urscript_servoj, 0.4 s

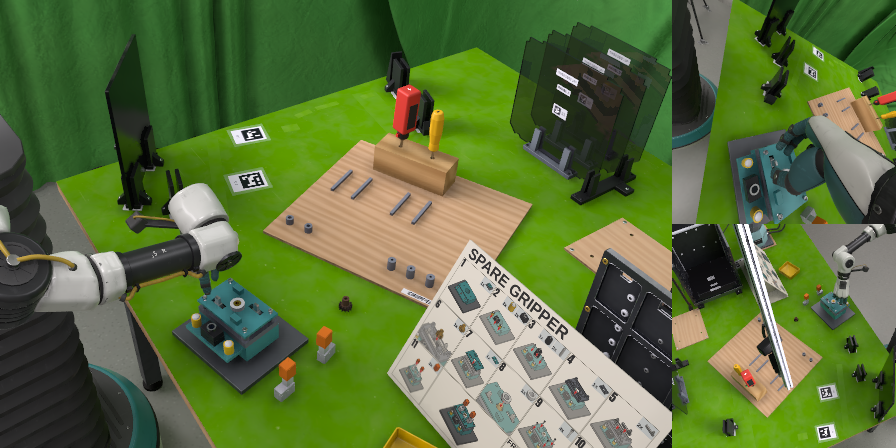R joints -16 64 94 -96 59 122, 322 -378 151, -10 -18 -98, 59 78 -20, 26, tips 15 26 124, 24 68 126, 7 67 125, -10 40 66, -21 39 59. Torso joints 451. Base. Camera -92 -1220 1088, 48 58 -66, 78 -62 3
servoj([-0.2837, 1.1102, 1.6351, -1.6842, 1.0262, 2.1220])
rq_move(186)
set_thumb([0.015, 0.026, 0.124])
set_index([0.024, 0.068, 0.126])
set_middle([0.007, 0.067, 0.125])
set_ring([-0.010, 0.040, 0.066])
set_little([-0.021, 0.039, 0.059])
set_torso([0.451])
set_base([0.000, 0.000, 0.0000])

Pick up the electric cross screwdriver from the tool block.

servoj([-0.2658, 1.1170, 1.6324, -1.6783, 1.0429, 2.1267])
rq_move(185)
set_thumb([0.015, 0.027, 0.124])
set_index([0.024, 0.068, 0.125])
set_base([0.000, 0.000, -0.0003])
